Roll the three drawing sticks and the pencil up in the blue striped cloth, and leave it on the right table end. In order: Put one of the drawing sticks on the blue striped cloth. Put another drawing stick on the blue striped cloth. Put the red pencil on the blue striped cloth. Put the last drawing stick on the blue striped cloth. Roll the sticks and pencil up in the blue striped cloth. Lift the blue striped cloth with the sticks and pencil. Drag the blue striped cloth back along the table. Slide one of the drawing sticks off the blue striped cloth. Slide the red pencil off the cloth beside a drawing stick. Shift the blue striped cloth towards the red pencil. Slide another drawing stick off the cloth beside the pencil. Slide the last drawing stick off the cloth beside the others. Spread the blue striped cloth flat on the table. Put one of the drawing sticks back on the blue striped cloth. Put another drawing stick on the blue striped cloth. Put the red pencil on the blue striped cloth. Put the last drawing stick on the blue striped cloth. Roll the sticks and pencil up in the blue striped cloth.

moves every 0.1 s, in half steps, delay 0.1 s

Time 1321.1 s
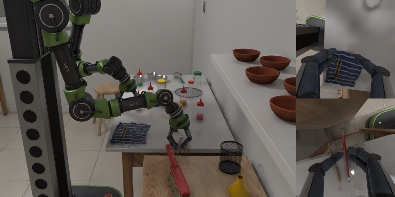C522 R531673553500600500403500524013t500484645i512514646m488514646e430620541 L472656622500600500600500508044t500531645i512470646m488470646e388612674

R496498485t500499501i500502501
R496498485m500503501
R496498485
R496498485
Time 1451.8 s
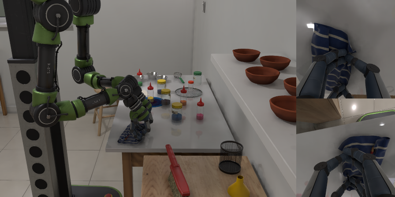C522 R488671570502600500401502511000t500498641i512502644m488504645e396619528 L490674598499600500599501489000t500507642i512494644m488494644e409620658

L494506502
hold
L496504501
hold
hold
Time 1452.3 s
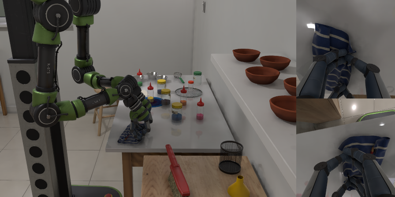C522 R488671570502600500401502511000t500498641i512502644m488503645e396619528 L490674598499600500599501489000t500507642i512494644m488494644e409620658

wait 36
R499498498t500513493i500491495m500488494
R497496500t500511495i500492496m500490495 L497502500
R497494500t500509496i500494497m500491496 L497500500
R496492501t500508496m500492496 L497498500500500497500
R496490501500500497500i500494498m500492497 L497494500
R494490502t500507497i500495498 L497490503501502494500
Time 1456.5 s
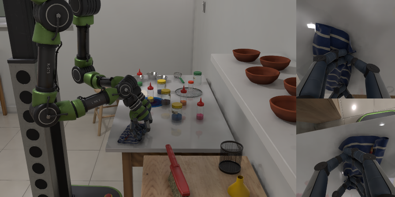C522 R488671570502600500401502511000t500498642i512503644m488504645e396619528 L490674598499600500599501489000t500507642i512494644m488494644e409620658

R491488502500500497500m500493497 L497486503501502494500
R491486502500500497500 L496484501499500493500
R490482500499500496500 L494484499
R491482502501500494500 L493484501501500494500
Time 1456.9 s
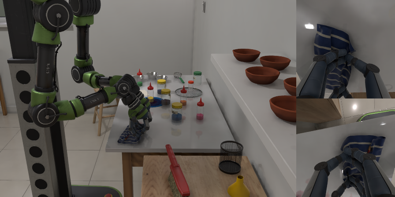C522 R487669570503600500401503511000t500498642i512503645m488504645e394619527 L489672599502600500599498488000t500506642i512494644m488494644e408620660

R488482502501500494500t500507497 L494484502501500494500
R487484503501500494500 L493484501499500493500
R487484503 L491484502499500493500
R487486503499500496500 L488484502
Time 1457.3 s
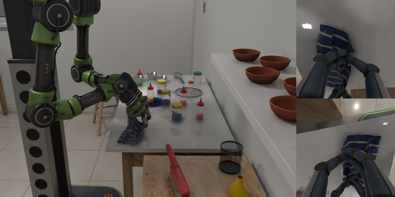C522 R485666570507600500401507511000t500498643i512503645m488504645e393618525 L489669599505600500599495489000t500506642i512494644m488494644e407619661

R488486502501500494500 L487486503501500494500
R487486503501500494500 L488486505501500494500
R485488504501500494500m500493497 L490486503501500494500
R484488503499500496500 L488486502501500494500
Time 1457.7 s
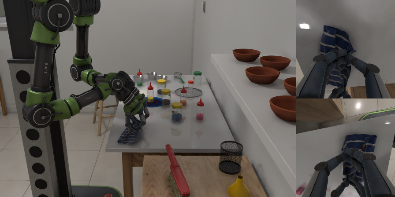C522 R483663571510600500401510511000t500498643i512503645m488504645e391618522 L487666599509600500599491489000t500506642i512494644m488494644e405619664

R484488503501500494500 L486488501501500494500
R486488501501500494500 L485488504499500496500
R486490501 L487490503499500496500
R488492502499500496500 L488492502499500496500
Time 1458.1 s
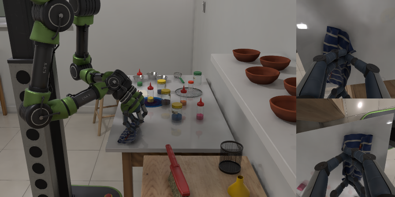C522 R481661571513599500402513511000t500498643i512503645m488504645e390617519 L485664599512599500599488488000t500506642i512494644m488494644e404618666

R491492502 L490494500
R494494502500500497500 L491494502500500497500
R494496502 L494494502
R494498502 L496494501
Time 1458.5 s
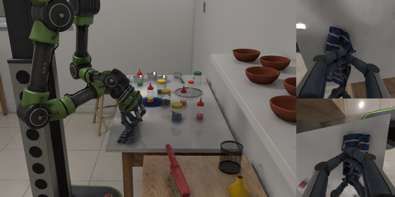C522 R479660572515599500402515511000t500498643i512503645m488504645e389616517 L483663600514599500598486488000t500506642i512494644m488494644e404618669

R496498501
hold
hold
hold
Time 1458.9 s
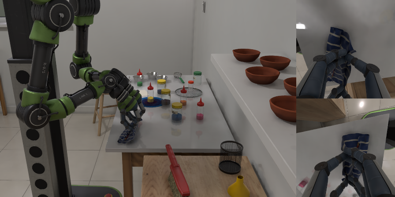C522 R479660572515599500402515511000t500498643i512503645m488504645e389616517 L483662600515599500598485488000t500506642i512494644m488494644e404617669

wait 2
R497498500499500498500 L497500500
R494496499 L496498501500500497500
R492494499500500497500
R492494499 L496498501
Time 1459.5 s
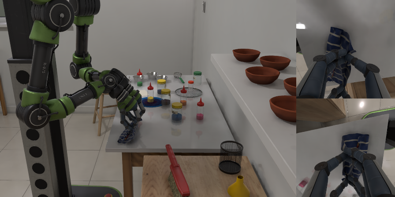C522 R478659572516599500402516511000t500498643i512503645m488504645e389616516 L483662600515599500598485489000t500506642i512494644m488494644e404617669

R490494500500500497500 L493498501500500497500
R490492500 L493498501
R487492500500500497500 L493498501499500496500
R486492501500500497500 L493498501499500496500
